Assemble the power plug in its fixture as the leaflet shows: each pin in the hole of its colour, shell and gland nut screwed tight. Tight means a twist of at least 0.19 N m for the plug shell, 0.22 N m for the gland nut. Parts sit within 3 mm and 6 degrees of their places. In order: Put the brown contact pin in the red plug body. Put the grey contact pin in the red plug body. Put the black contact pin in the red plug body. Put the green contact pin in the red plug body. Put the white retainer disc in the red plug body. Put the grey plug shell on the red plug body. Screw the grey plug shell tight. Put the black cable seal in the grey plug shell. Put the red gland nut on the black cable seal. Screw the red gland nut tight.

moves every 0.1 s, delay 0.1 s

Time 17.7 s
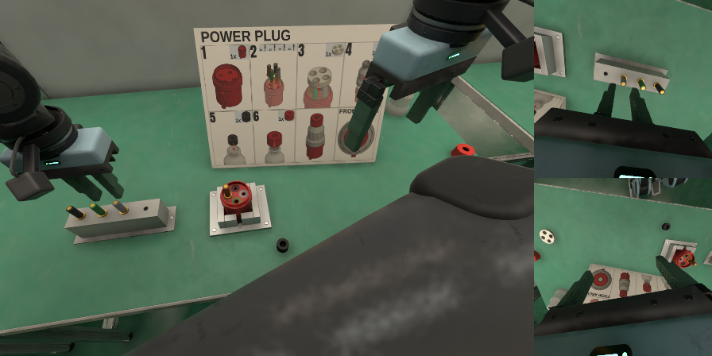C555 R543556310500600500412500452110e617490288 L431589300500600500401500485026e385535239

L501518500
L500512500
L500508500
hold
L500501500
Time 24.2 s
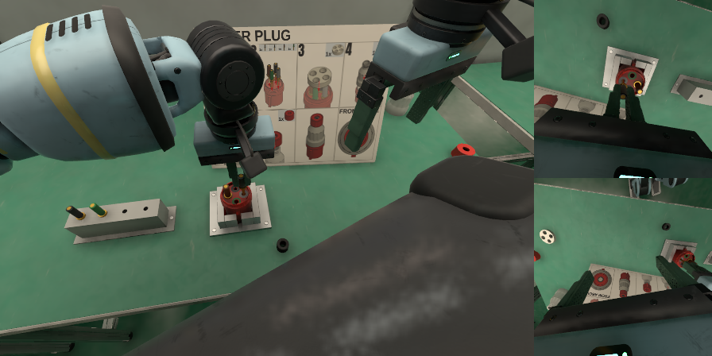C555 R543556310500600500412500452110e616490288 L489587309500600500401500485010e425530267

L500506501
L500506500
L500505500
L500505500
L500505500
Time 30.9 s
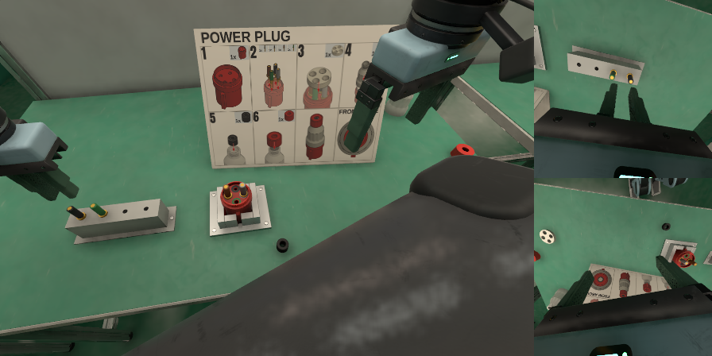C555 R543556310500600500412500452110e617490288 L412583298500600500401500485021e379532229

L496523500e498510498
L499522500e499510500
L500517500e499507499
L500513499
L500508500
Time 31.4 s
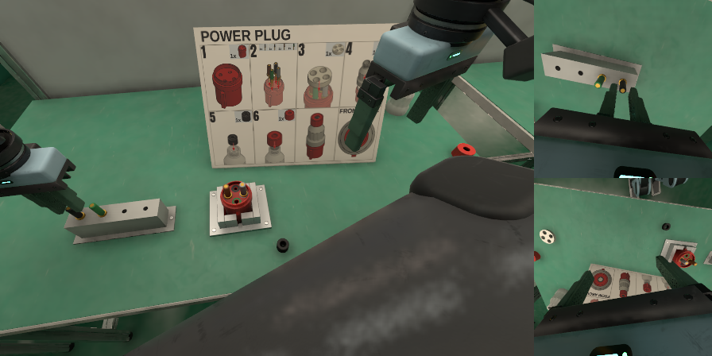C555 R543555310500600500412500452110e616490288 L411594298500600500401500485021e378536228

L500505500
hold
hold
L500500500500500500479
hold
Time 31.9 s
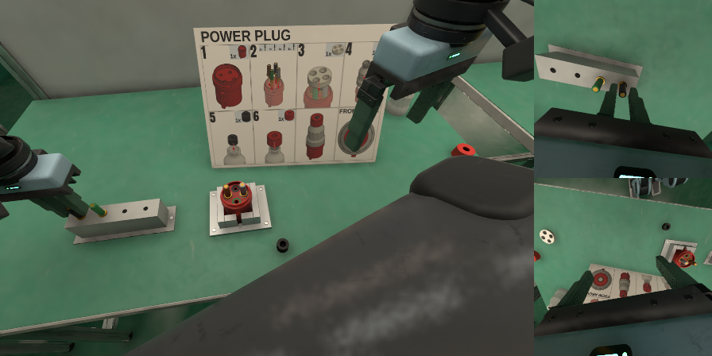C555 R543556310500600500412500452110e616490288 L411596298500600500401500485015e378537228

hold
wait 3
L500499500
L500496500
L501491500
L501487499
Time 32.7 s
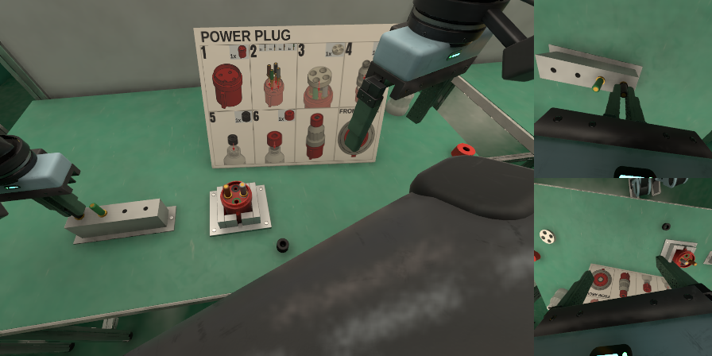C555 R543556310500600500412500452110e616490288 L411595298500600500401500485010e378536228

L500483499
L499480499
L500475500
L502471502
L508469502e505483505
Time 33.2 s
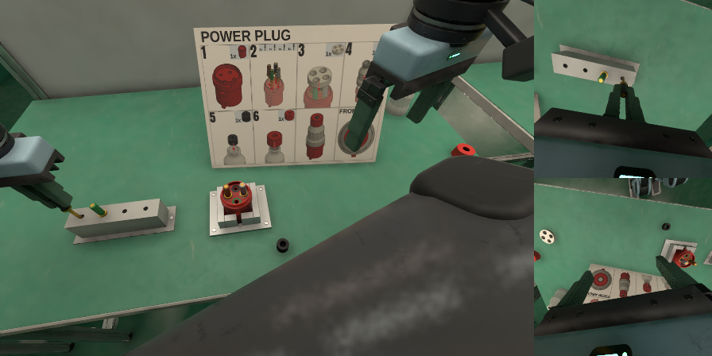C555 R543556310500600500412500452110e616490288 L411584298500600500401500485010e379532228

L515469503e507481507
L524476505
L531484507
L535493508
L537497508
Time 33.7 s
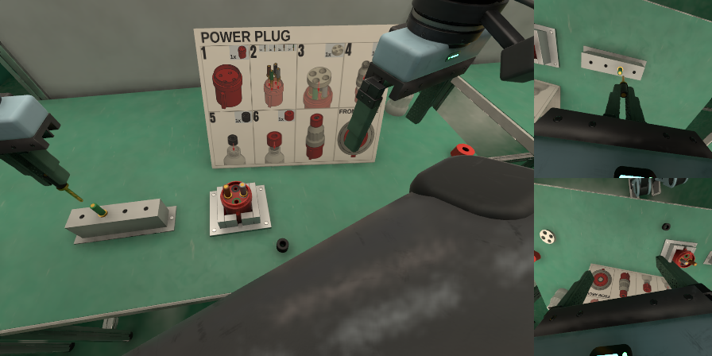C555 R543556310500600500412500452110e616490288 L424571301500600500401500485010e384525236

L538499508
L537500508e517495520
L536501507e518495519
L535501506e518496518
L536500507
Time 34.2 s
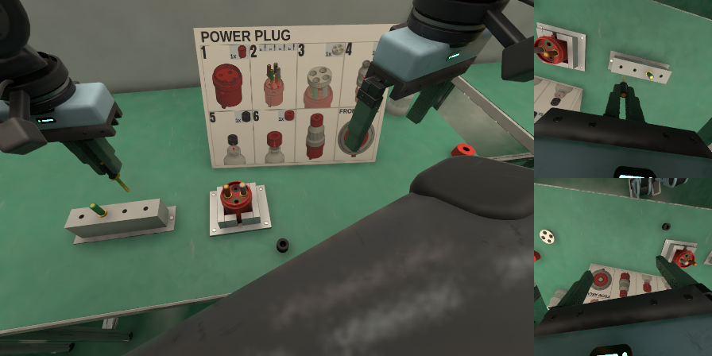C555 R543556310500600500412500452110e616490288 L442571305500600500401500485010e394523247

L537500508
L537501508
L537500508
L537500508
L537501508e528496517
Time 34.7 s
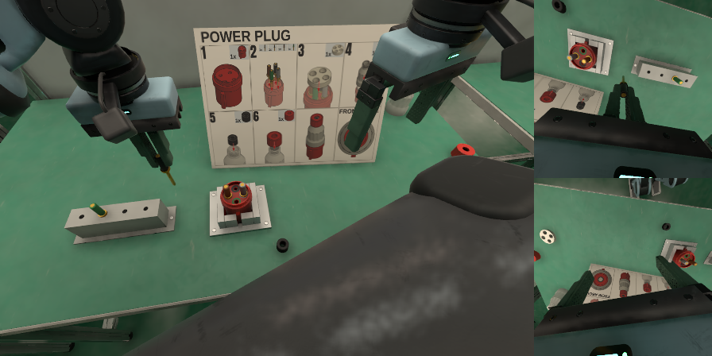C555 R543556310500600500412500452110e616490288 L462571309500600500401500485010e408523258

L537501508
L536501507
L533504506
L527508505
L517514503
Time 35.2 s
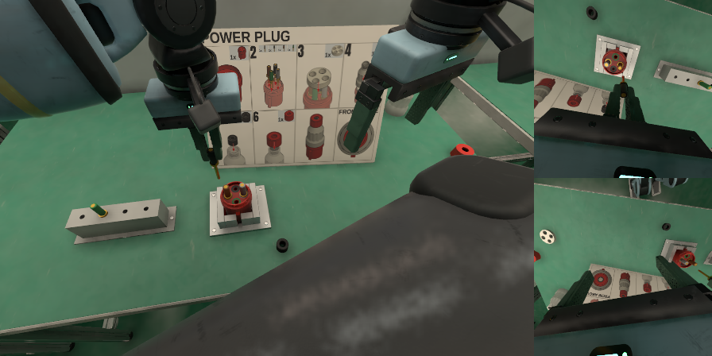C555 R543556310500600500412500452110e616490288 L481573313500600500401500485010e422523265

L507519501
L502518500
L501514500
L500509500e499502500
L500505500e500499500
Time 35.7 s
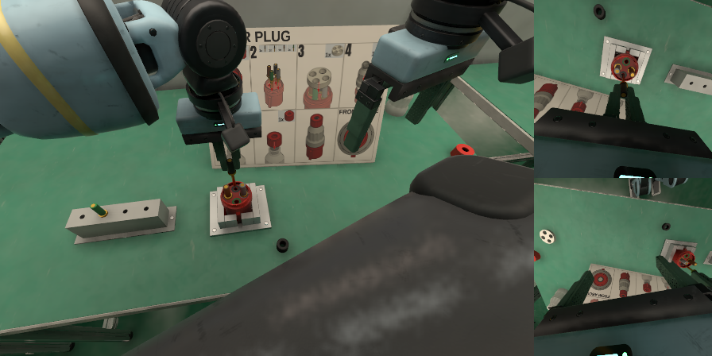C555 R543556310500600500412500452110e616490288 L484581313500600500401500485010e423527267

L500502500
hold
hold
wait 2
L500502500
L500503501
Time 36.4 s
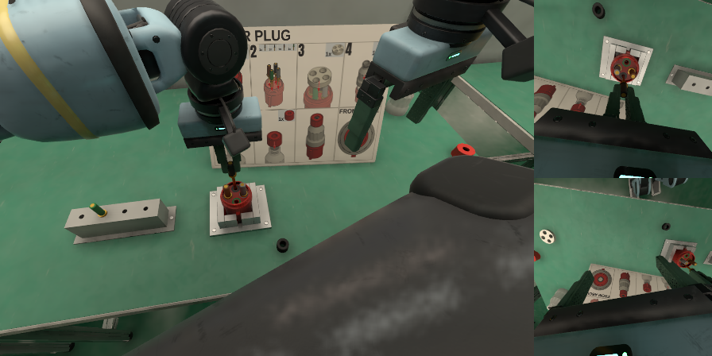C555 R543556310500600500412500452110e616490288 L485582313500600500401500485010e423527267

L500503501
L500503500
hold
L500502500
L500502500
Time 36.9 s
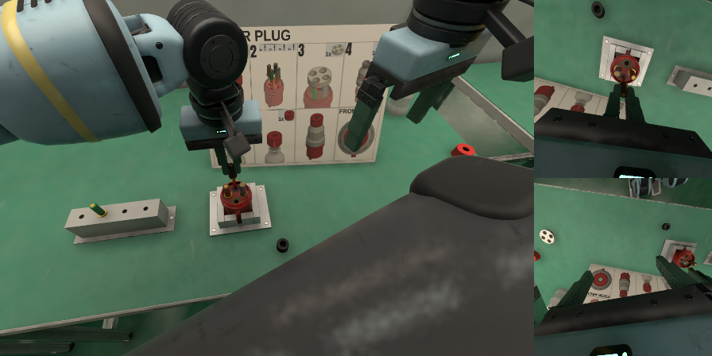C555 R543556310500600500412500452110e616490288 L485583313500600500401500485010e423528267

L500503500
L500502500
L500502500
L500503500
L500504501
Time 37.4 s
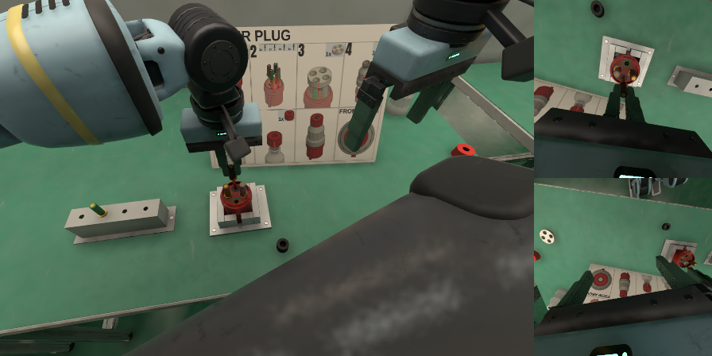C555 R543556310500600500412500452110e616490288 L485585313500600500401500485010e423528267

L500505501
L500506500
L500506500
L500506500
L500506500
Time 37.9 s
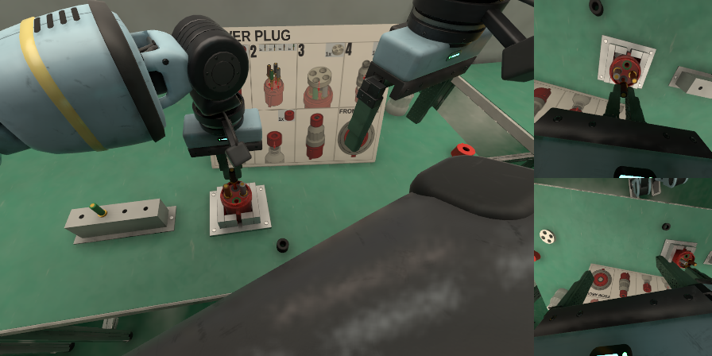C555 R543556310500600500412500452110e616490288 L485588313500600500401500485010e423530267

L500506499
L500506499
L500506500
L500506501
L500505501
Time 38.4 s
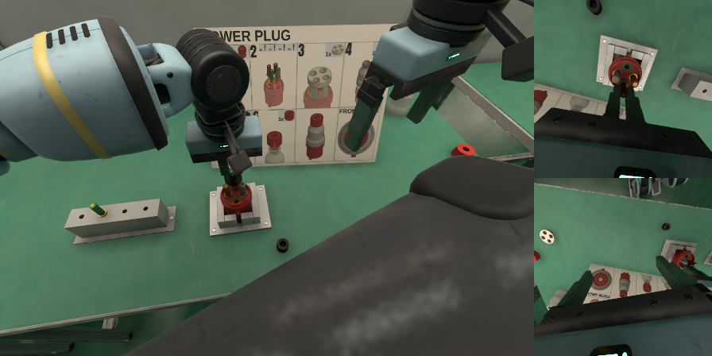C555 R543556310500600500412500452110e616490288 L485591313500600500401500485010e423532267

L500505500
L500505500
L500505500
L500504500
L500504500
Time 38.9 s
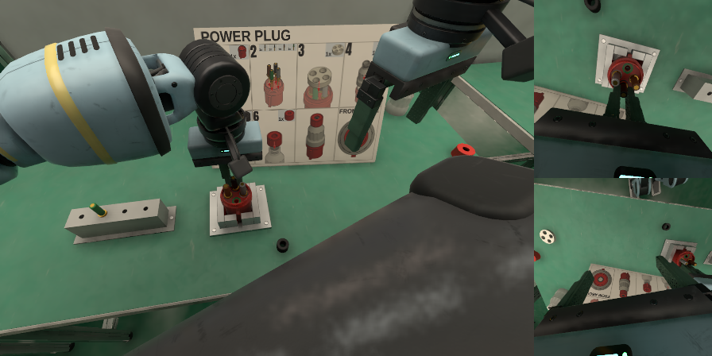C555 R543556310500600500412500452110e616490288 L485594313500600500401500485010e423533267

hold
hold
hold
L500500500
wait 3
L500500500500500500515
L500500500500500500512
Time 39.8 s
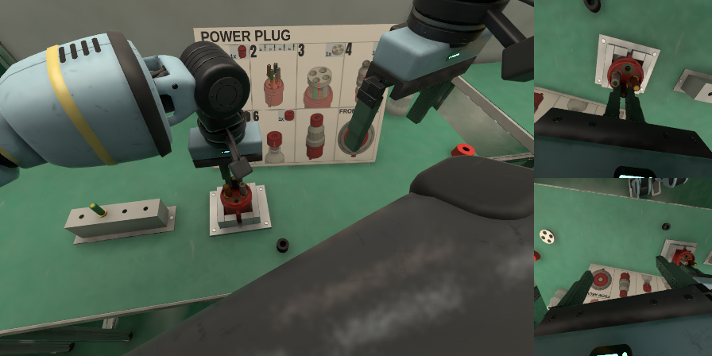C555 R543556310500600500412500452110e616490288 L485594313500600500401500485017e423533267

hold
hold
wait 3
L500498500
L500494500
L499489500
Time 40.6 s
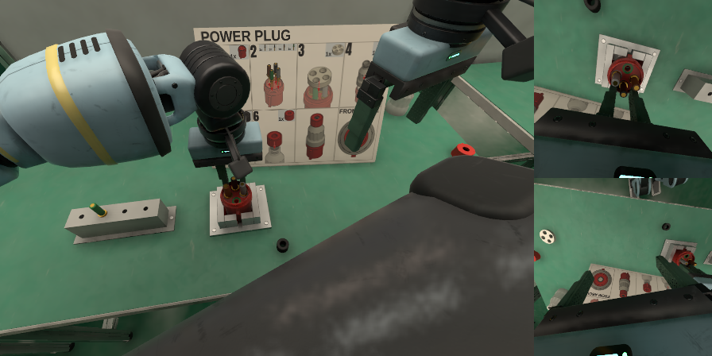C555 R543556310500600500412500452110e616490288 L485593313500600500401500485022e423533267

L499483500
L498479499
L493477498
L486479497
L477486495
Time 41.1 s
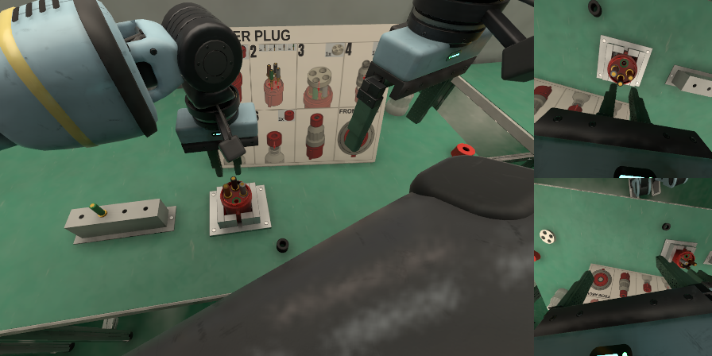C555 R543556310500600500412500452110e616490288 L481582313500600500401500485022e420528266

L471494493e475493487
L467498492e472497485
L466499492e472499484
L466501492
L466501493
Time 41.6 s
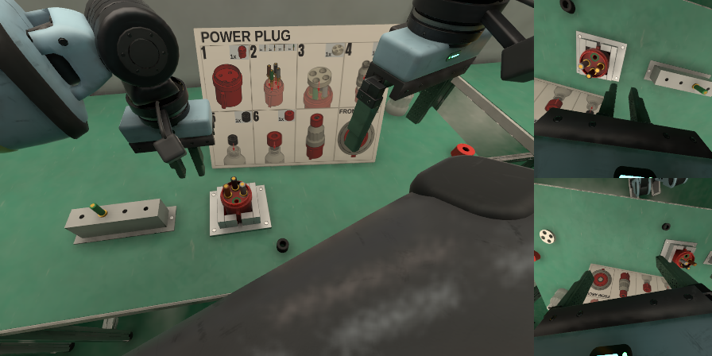C555 R543556310500600500412500452110e616490288 L464580309500600500401500485022e406527258

L465501493
L465500493
L465499492
L466499491
L467500491e480500480
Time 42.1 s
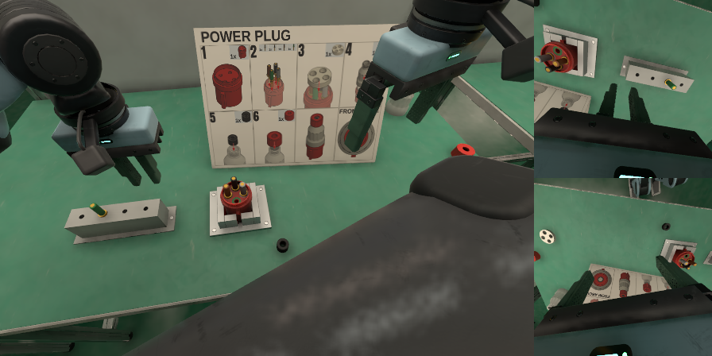C555 R543556310500600500412500452110e616490288 L445580304500600500401500485022e393528247

L468501491e482498480
L468500492
L467501493
L467503493
L468506494
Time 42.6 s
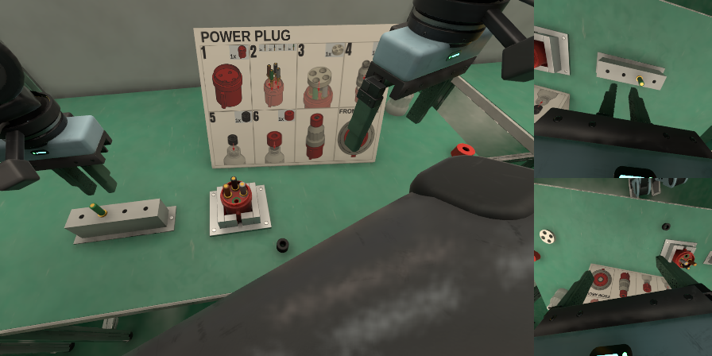C555 R543556310500600500412500452110e616490288 L428581300500600500401500485022e384529237

L477514495
L487523497
L495525498
L499522500e498507498
L500518501
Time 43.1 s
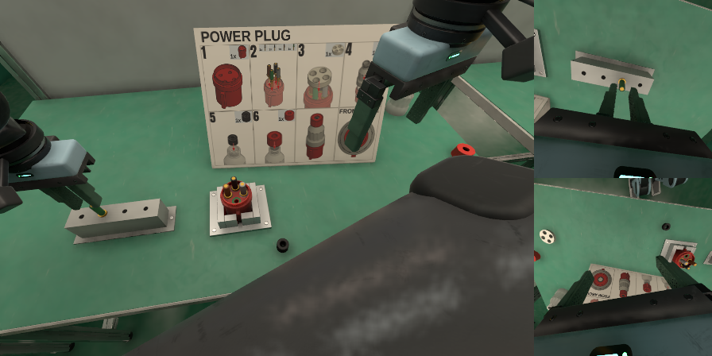C555 R543556310500600500412500452110e616490288 L421591298500600500401500485022e381535233

L500514501
L501509500
L501506499
hold
hold
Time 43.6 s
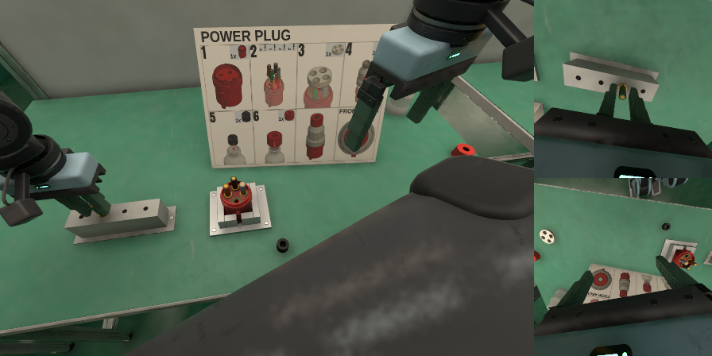C555 R543556310500600500412500452110e616490288 L421596298500600500401500485022e381537233

L500500500500500500478
hold
hold
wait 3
L500498500
L500495500
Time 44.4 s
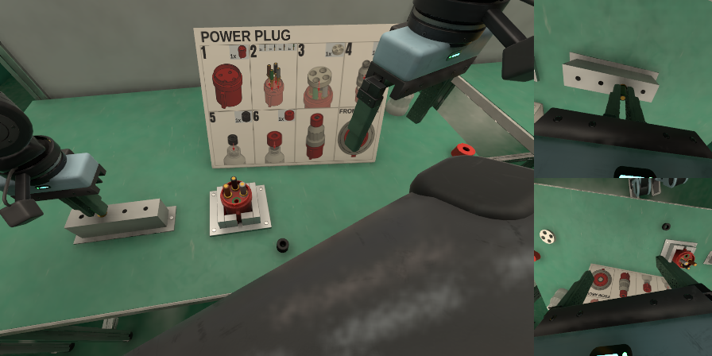C555 R543556310500600500412500452110e616490288 L421596298500600500401500485010e381536233

L500489501
L500485501
L500480500
L501475499
L502469499
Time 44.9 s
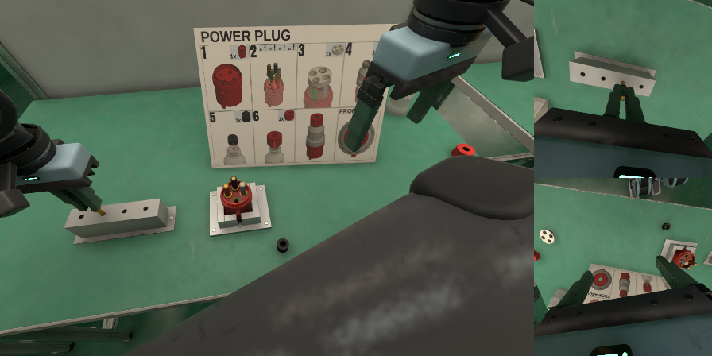C555 R543556310500600500412500452110e616490288 L421588298500600500401500485010e381533233

L504467500e504482502
L512468500e506480504
L520472501
L529482502500500500500
L535490503
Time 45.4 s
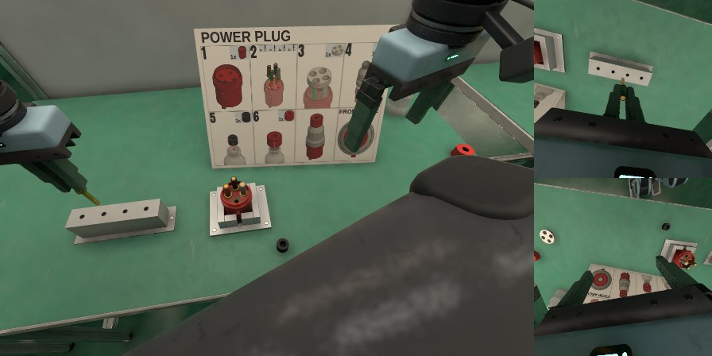C555 R543556310500600500412500452110e616490288 L427572299500600500401500485010e385525237

L537497502
L538499503
L538500504
L539500505e521493519
L539500504
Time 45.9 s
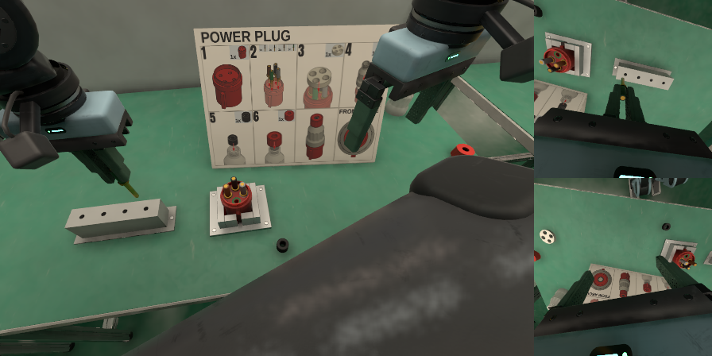C555 R543556310500600500412500452110e616490288 L448571300500600500401500485010e395522247

L539500502
L539501502
L539500504
L539500504
L538500504
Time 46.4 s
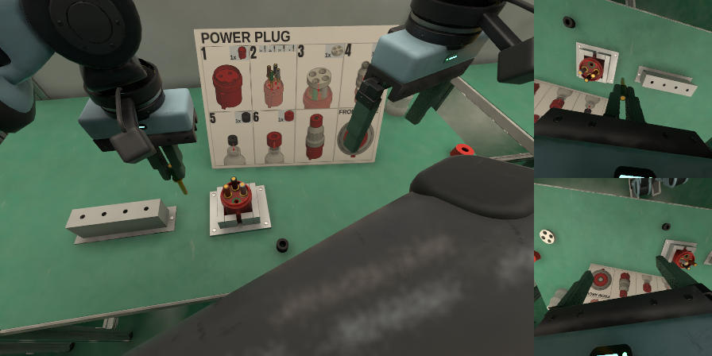C555 R543556310500600500412500452110e616490288 L469571302500600500401500485010e409521258

L536502504e527497514
L532505503e525497512
L523513502
L512519501
L504521501
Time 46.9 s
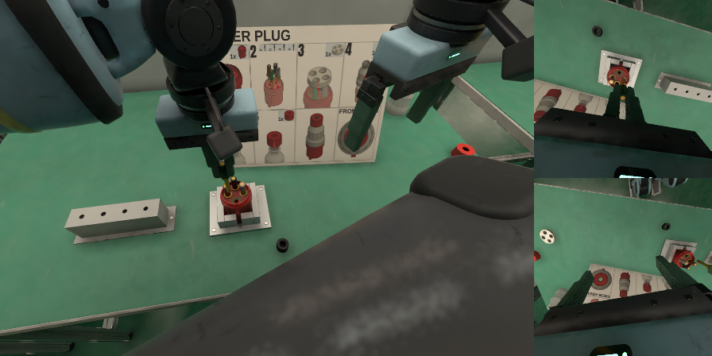C555 R543556310500600500412500452110e616490288 L485575304500600500401500485010e419522264

L501516500
L500510500
L501507500
hold
hold
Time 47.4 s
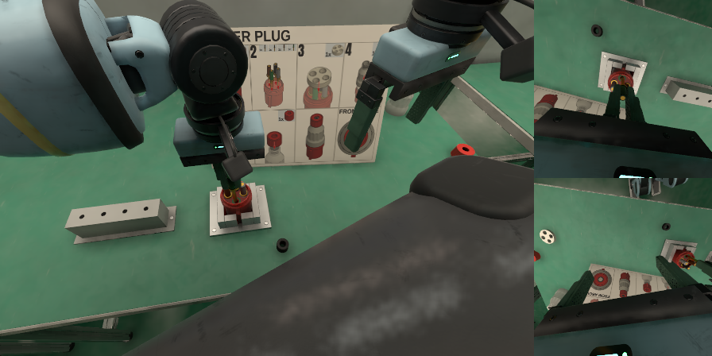C555 R543556310500600500412500452110e616490288 L486582304500600500401500485010e420525265

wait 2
L500501501
hold
L500502500
hold
L500501500
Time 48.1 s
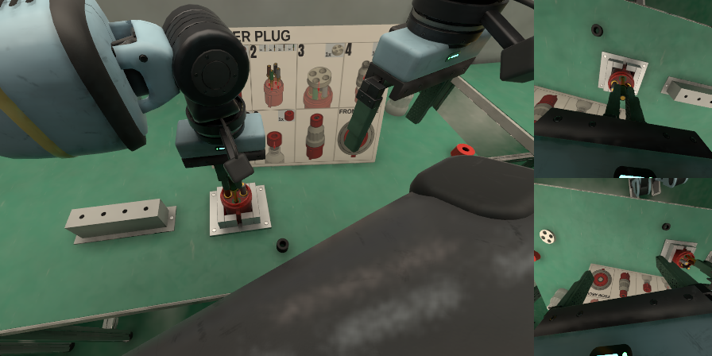C555 R543556310500600500412500452110e616490288 L486582304500600500401500485010e420526265

L500501500
L500502500
L500502500
L500502501
L500502501
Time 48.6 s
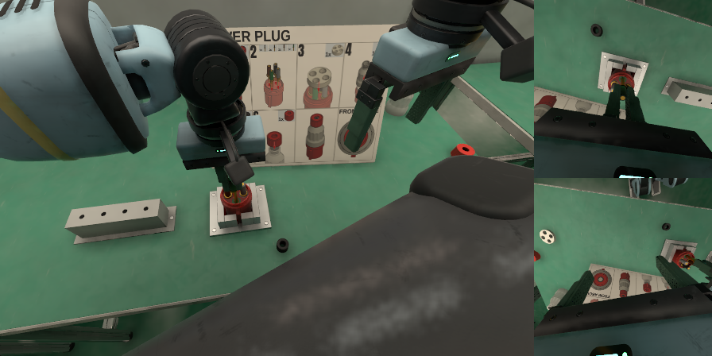C555 R543556310500600500412500452110e616490288 L486583304500600500401500485010e420526265

L500503500
L500503500
L499503500
L499503500
L500504500
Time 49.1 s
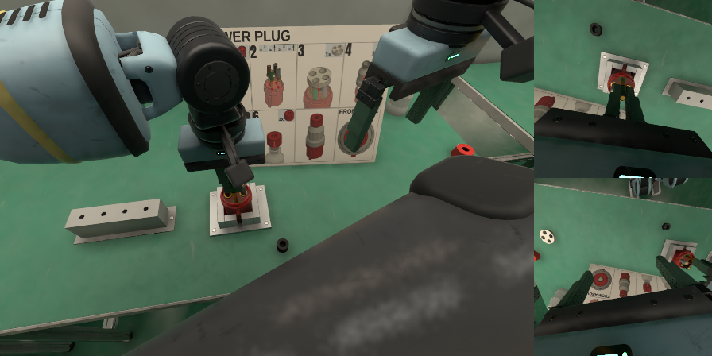C555 R543556310500600500412500452110e616490288 L486585304500600500401500485010e420527265

L500505500
L500505500
L500505500
L500505499
L500505499
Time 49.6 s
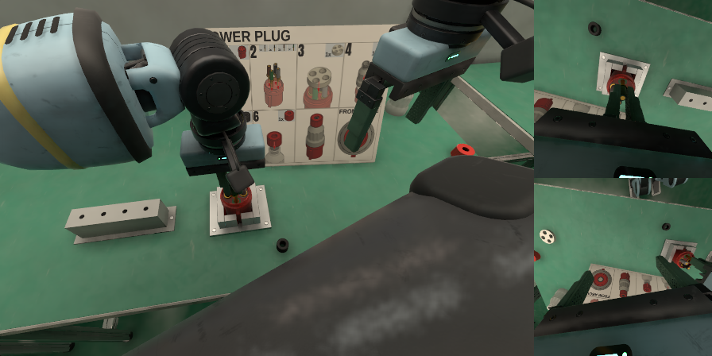C555 R543556310500600500412500452110e616490288 L486588304500600500401500485010e419529265

L500505500
L500506500
L500506500
L500505500
L501505500
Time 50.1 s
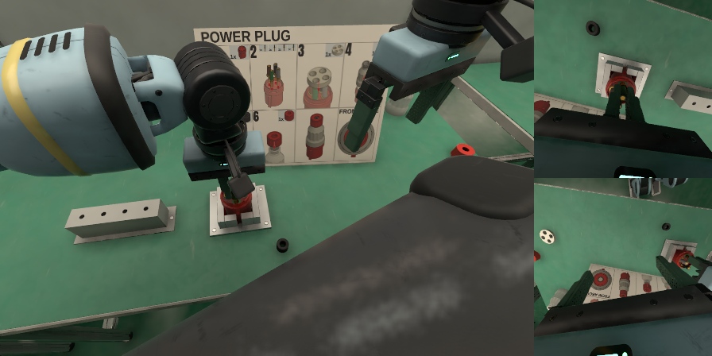C555 R543556310500600500412500452110e616490288 L486591304500600500401500485010e419530266

L501505500
L500505500
L500505500
L500505500
L500504500
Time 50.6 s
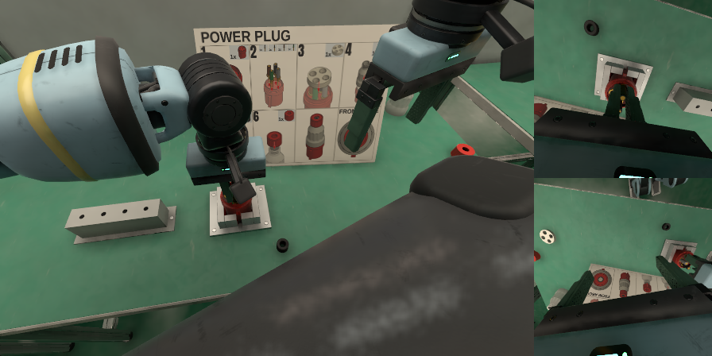C555 R543556310500600500412500452110e616490288 L486594304500600500401500485010e420532266

L500504500
L500504500
hold
hold
L500500500
hold
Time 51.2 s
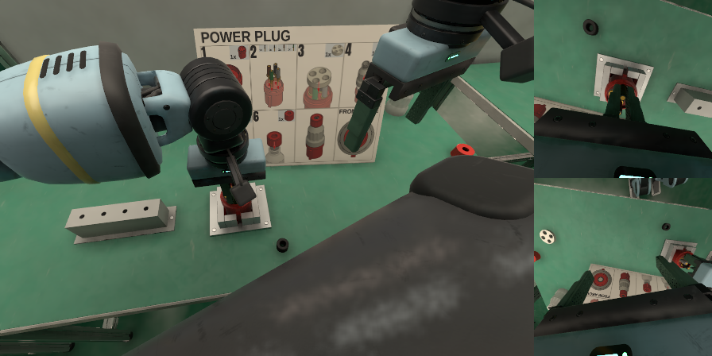C555 R543556310500600500412500452110e616490288 L486594304500600500401500485010e420532266

hold
hold
L500500500500500500514
L500500500500500500512
hold
hold
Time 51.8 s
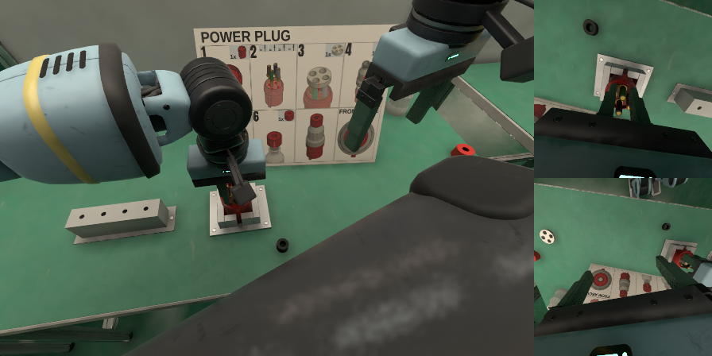C555 R543556310500600500412500452110e616490288 L486594304500600500401500485022e420532266

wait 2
L500497500
L499493500
L499485500
L500476500
L497467499500501500500
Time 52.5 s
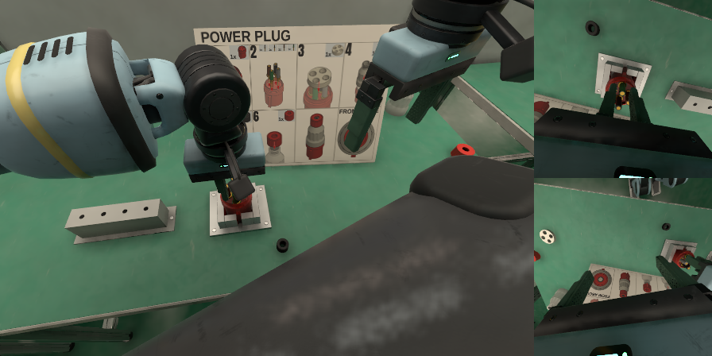C555 R543556310500600500412500452110e616490288 L486588304500600500401500485022e419529265

L491461499500502500500
L480462499500505500500
L470469499500507500500e480485487
L463478498500508500500e475488483
L460484497500509500500
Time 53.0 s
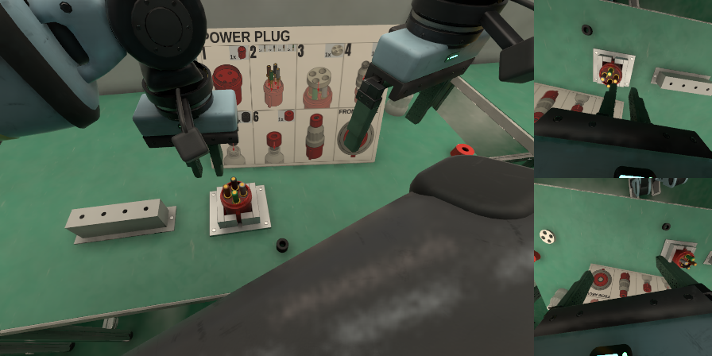C555 R543556310500600500412500452110e616490288 L472569303501600501400501497022e411521259

L458488497499509500500
L458488498499508500500
L457489498500508501500
L457489497500508501500
L458490495500508500500e477499478
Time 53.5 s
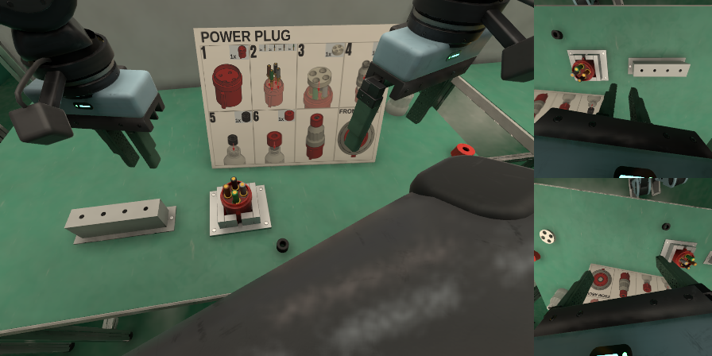C555 R543556310500600500412500452110e616490288 L451564302500600500401500511022e397521249

L460491495500508500500e480498479
L464491497500507500500
L471492498500505500500
L480494498500504501500
L488496499
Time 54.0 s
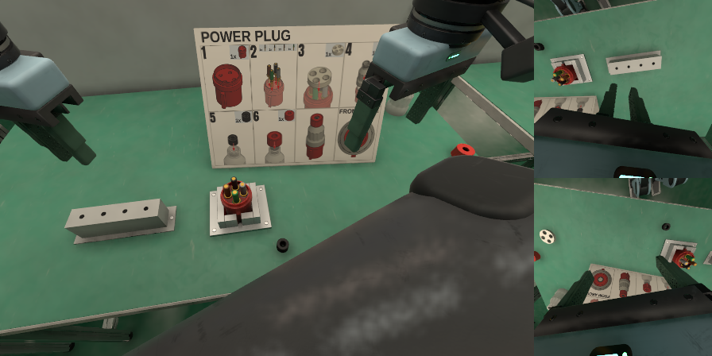C555 R543556310500600500412500452110e616490288 L434559300501600500403500523022e388521240

L495498500
L498500500500500500500
hold
hold
R502501501
